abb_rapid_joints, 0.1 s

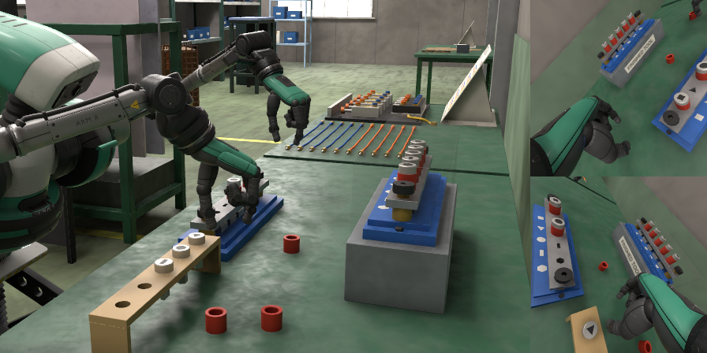R joints 140 52 -97 94 107 -67 2, 611 -151 100, -1 0 -100, 74 67 -1, 26, tips 15 18 125, 15 75 125, 6 43 74, -10 40 66, -21 39 59. L joints 145 68 -95 97 101 -77 9, 588 292 136, 0 -1 -100, -93 38 0, 22, tips 15 -21 124, 15 -73 125, 7 -43 74, -10 -40 66, -21 -39 60. Torso joints 77. Base. Camera 913 -1015 410, -26 93 -26, 96 28 0
T_ROB_R: MoveAbsJ [140.2,51.5,-97.0,94.5,107.5,-67.0,2.4], vmax, fine, tool0;
T_ROB_R: g_MoveTo 26.5;
T_ROB_R: Set_thumb [14.7,18.0,124.8];
T_ROB_R: Set_index [15.0,75.4,125.3];
T_ROB_R: Set_middle [5.9,43.5,73.9];
T_ROB_R: Set_ring [-9.7,40.2,65.5];
T_ROB_R: Set_little [-21.5,39.3,59.3];
T_ROB_L: MoveAbsJ [145.3,67.8,-94.7,97.0,100.7,-77.5,9.4], vmax, fine, tool0;
T_ROB_L: g_MoveTo 22.1;
T_ROB_L: Set_thumb [14.7,-20.8,124.1];
T_ROB_L: Set_index [15.1,-72.7,125.2];
T_ROB_L: Set_middle [6.6,-43.1,74.0];
T_ROB_L: Set_ring [-9.9,-40.1,66.1];
T_ROB_L: Set_little [-21.2,-38.7,59.9];
Set_torso [76.5];
Set_base [0.0,0.0,0.0];

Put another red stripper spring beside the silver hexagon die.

T_ROB_R: MoveAbsJ [138.7,55.5,-96.8,91.1,108.2,-69.0,-4.2], vmax, fine, tool0;
T_ROB_R: g_MoveTo 26.4;
T_ROB_R: Set_index [14.9,74.5,125.3];
T_ROB_R: Set_middle [5.9,43.6,74.2];
T_ROB_R: Set_ring [-9.7,40.2,65.2];
T_ROB_R: Set_little [-21.2,39.3,58.7];
T_ROB_L: MoveAbsJ [145.1,67.9,-94.8,97.1,100.6,-77.3,9.4], vmax, fine, tool0;
T_ROB_L: Set_thumb [14.9,-20.3,124.2];
T_ROB_L: Set_index [15.1,-72.6,125.2];
T_ROB_L: Set_middle [6.6,-43.1,73.6];
T_ROB_L: Set_ring [-9.9,-40.3,66.1];
T_ROB_L: Set_little [-20.9,-38.6,59.9];
Set_torso [77.9];
